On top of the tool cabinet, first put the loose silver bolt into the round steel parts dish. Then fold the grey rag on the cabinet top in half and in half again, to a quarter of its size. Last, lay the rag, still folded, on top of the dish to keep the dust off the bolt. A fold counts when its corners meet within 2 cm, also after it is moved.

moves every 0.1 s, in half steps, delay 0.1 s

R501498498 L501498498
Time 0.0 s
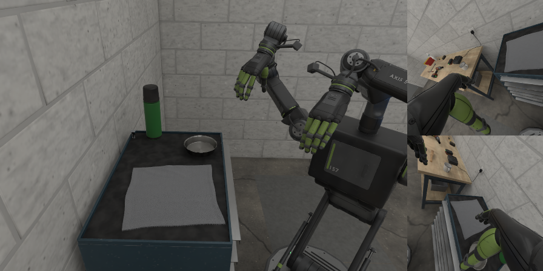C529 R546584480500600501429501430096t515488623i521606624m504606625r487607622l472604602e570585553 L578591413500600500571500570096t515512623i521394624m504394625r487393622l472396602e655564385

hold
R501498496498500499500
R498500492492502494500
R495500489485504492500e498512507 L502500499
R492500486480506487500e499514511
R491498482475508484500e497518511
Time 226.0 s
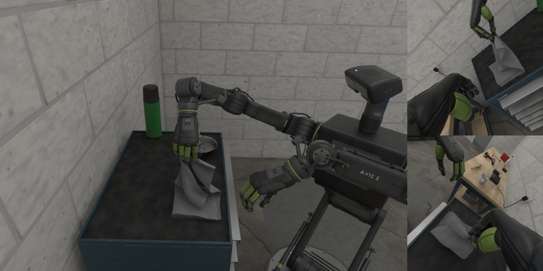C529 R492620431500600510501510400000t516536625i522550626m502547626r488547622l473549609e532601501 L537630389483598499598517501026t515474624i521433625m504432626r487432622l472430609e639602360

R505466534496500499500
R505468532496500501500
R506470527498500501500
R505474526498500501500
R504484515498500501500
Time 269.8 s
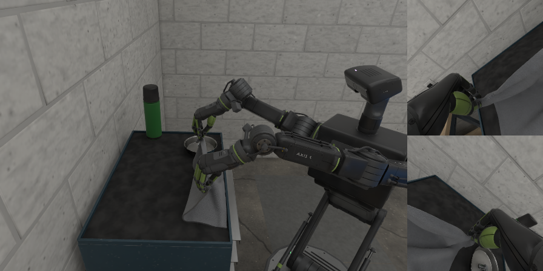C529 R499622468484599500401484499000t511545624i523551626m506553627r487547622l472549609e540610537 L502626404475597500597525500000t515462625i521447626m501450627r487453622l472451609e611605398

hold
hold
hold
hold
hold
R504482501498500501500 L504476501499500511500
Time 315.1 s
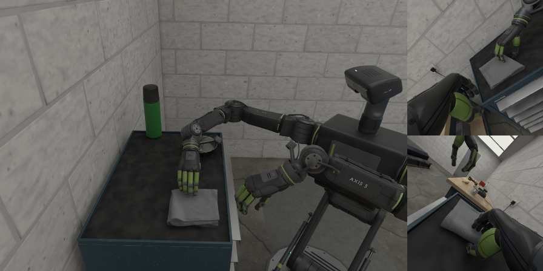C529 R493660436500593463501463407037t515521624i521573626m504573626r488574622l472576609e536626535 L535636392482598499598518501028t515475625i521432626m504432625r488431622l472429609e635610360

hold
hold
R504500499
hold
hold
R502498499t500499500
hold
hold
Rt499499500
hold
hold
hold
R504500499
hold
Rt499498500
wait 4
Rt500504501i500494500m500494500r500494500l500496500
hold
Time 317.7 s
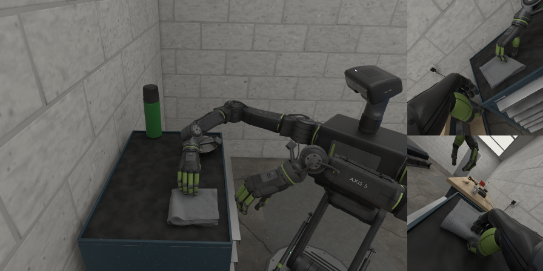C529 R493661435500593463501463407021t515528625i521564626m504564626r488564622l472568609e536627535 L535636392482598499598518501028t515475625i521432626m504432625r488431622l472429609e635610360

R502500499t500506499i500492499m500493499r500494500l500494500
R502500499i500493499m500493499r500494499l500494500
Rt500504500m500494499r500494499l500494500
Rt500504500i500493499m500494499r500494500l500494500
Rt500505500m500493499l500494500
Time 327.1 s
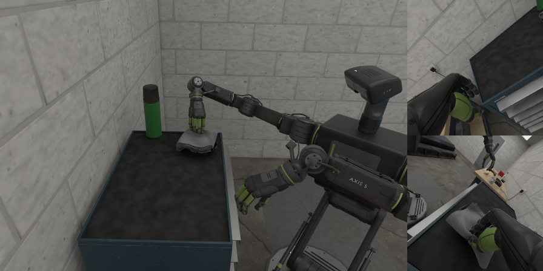C529 R497648526501599490514490402003t515536625i521554627m504553627r488547622l472549610e558632561 L535636392483598500598518501028t515475625i521432626m504432625r488431622l472429609e635611360

R502498499500488500500
hold
hold
hold
R503484497504502501500
R502470491511504501500
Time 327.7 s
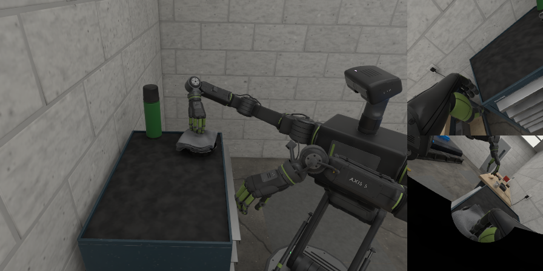C529 R497648526502599490521490403003t516536625i521554627m504553627r488547622l472549610e555631559 L535636392482598500598518501028t515475625i521432626m504432625r488431622l472429609e635611360

R503464489513506502500
R503466489513506502500
R503470489511504503500
R504474491509504502500
R504476491509504502500e491488490
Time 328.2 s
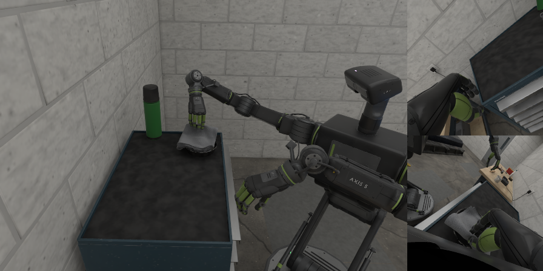C529 R497641524500600500517500401003t516535625i521554627m504553627r488547622l472549610e552629557 L535636392483598500598517501028t515475625i521432626m504432625r488431622l472429609e635611360

R504480491509502502500e494484493 Le497496503
R504484491508502500500e496484495 Le497498505
R502486491506502500500e496490493
R501482489507502502500e494488493 Le497498505
R504482491507502502500e493492491
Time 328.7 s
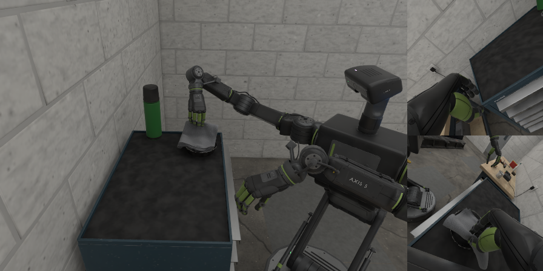C529 R497637522500600507514507401003t516535625i521554627m504553627r488547622l472549610e551626555 L535636392483598500598517501028t515475625i521432626m504432625r488431622l472429609e635610360

R504486491506504500500e496488495 Le497500505
R502484491504504501500e499482498 Le497500505
R502484491506502500500
R503482489507502502500
hold
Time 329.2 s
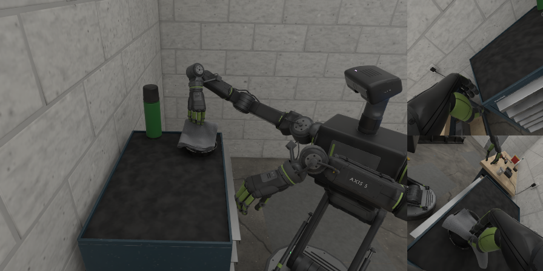C529 R497634521499599512512512401003t515535625i521554627m504553627r488547622l472549610e550623554 L535636392483598500598517501028t515475625i521432626m504432625r488431622l472429609e635610360

hold
R502498499
hold
hold
hold
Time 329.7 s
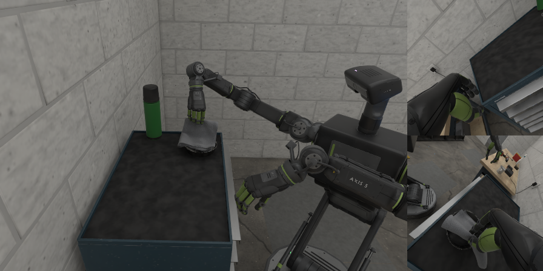C529 R497633519499599514511514402003t515535625i521554627m504553627r488547622l472549610e551620554 L535636392482598500598518501028t515475625i521432626m504432625r488431622l472429609e635610360

hold
R504488501494502500500 L518498503
R504480501487502499500 L532498510
R506476500485502500500 L539496512
R504478501485504500500e503490503 L539496512
R504478501485504498500e507490504 L539498512
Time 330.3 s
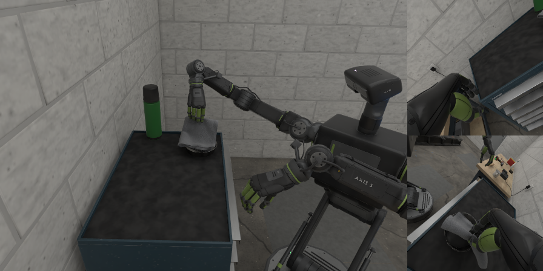C529 R497630519499600507510507401003t515535625i521554627m504553627r488547622l472549610e551620554 L539636394482598500598518501028t515475625i521432626m504432625r488431622l472429609e638610357

R504478501485504498500e507492504 L539498512
R504480499485504500500e505496505 L537498512
R504480499485504500500e505496505 L536498510
R504478499485502500500e502498501 L538498510
R503478497484502501500e505500503 L538496510
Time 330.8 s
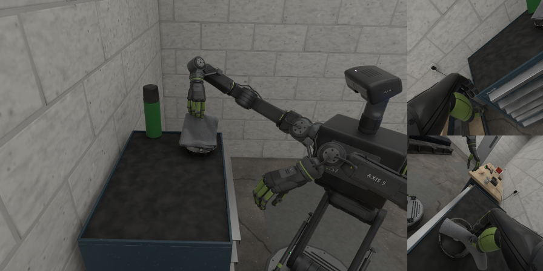C529 R497625519500600493506493400003t515536625i521554627m504553627r488547622l472549610e553618556 L549636397482598500598518501028t515475625i521432626m504432625r488431622l472429609e644609354

R505480495483504499500e505500505 L537496512
R505480495485504498500e507500504 L537498512
R505482495485504500500e501502504 L539498512
R503482495485504500500e503504503 L538498510
R505480495485504500500e505502505 L537498512
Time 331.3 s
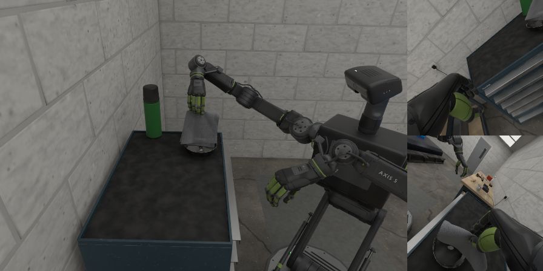C529 R497620517501598478503478402003t515536625i521554627m504554627r488547622l472549610e554618557 L558635400482598499598518501028t515475625i521432626m504432625r488431622l472429609e649608351

R505482495485502500500e505500505 L534498511
R503488497490502501500 L523498506
L511498501
hold
hold
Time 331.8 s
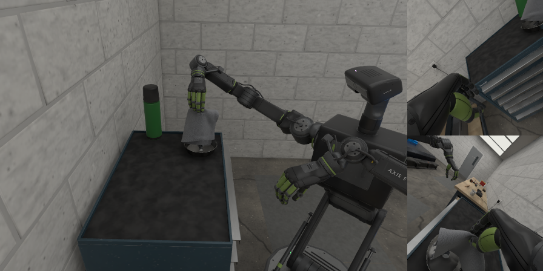C529 R497617516500595469501469405003t515536625i521555627m504554627r488547622l472549610e555618558 L565635402482598500598518501028t515475625i521432626m504432625r488431622l472429609e652607350

hold
R504496499
hold
hold
hold
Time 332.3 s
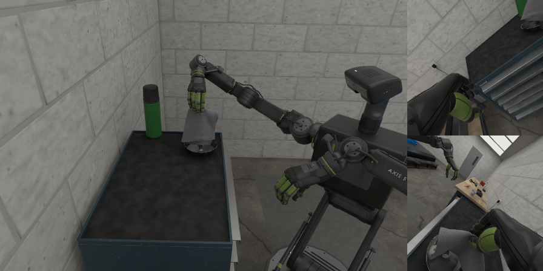C529 R497617516500595469501469405003t515536625i521555627m504554627r488547622l472549610e555618558 L565635402482598500598518501028t515475625i521432626m504432625r488431622l472429609e652607350

hold
hold
hold
hold
hold
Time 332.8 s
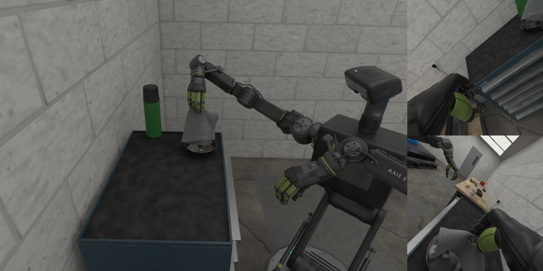C529 R497617516500595469501469405003t515536625i521555627m504554627r488547622l472549610e555618558 L564635402482598500598518501028t515475625i521432626m504432625r488431622l472429609e652607350

hold
hold
hold
R503478495
R503460489502500501500
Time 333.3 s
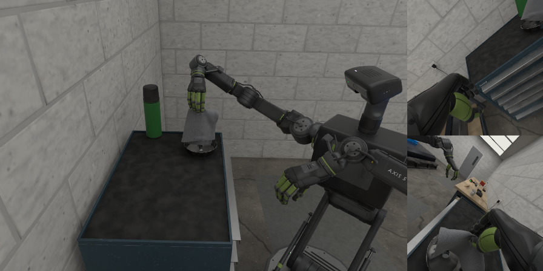C529 R497617516500595469501469405003t515536625i521555627m504554627r488547622l472549610e555618558 L564635402482598500598518501028t515475625i521432626m504432625r488431622l472429609e652607350

R503454482
R504456476502500501500
R501466468502500501500
R501478460504500499500
R502490456504500499500
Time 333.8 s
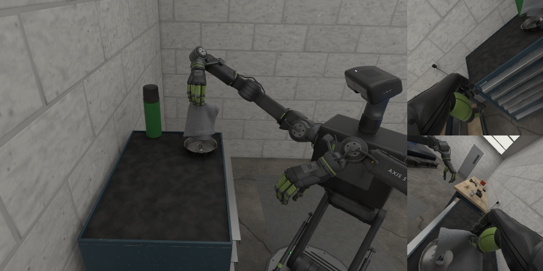C529 R497607511500596471501471404003t515536625i521555627m504554627r488547622l472549610e555607554 L565635402482598500598518501028t515475625i521432626m504432625r488431622l472429609e652607350

R503496453
R503498453502500501500
R503496453504500501500
R503496453
R503498451502500501500
